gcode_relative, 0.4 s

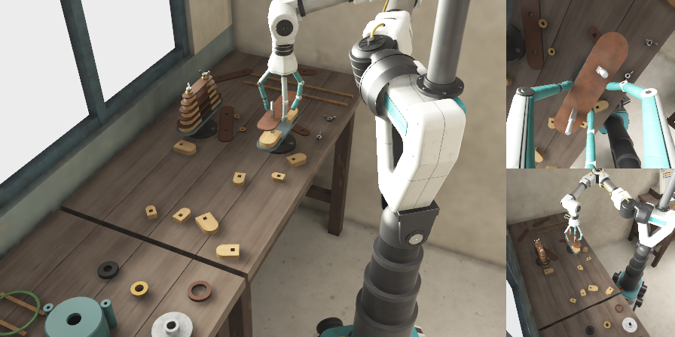R 173 -541 131, 0 -1 -100, -81 58 -1, 72, tips 0 -46 199, 35 21 199, -35 20 199. Base. Camera 481 841 1051, -12 -77 -63, -98 17 -3

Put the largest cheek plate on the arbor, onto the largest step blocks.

G91 G1 X0.3 Y-0.5 Z-33.9 A-0.5 B0.0 C-0.1 S56.7
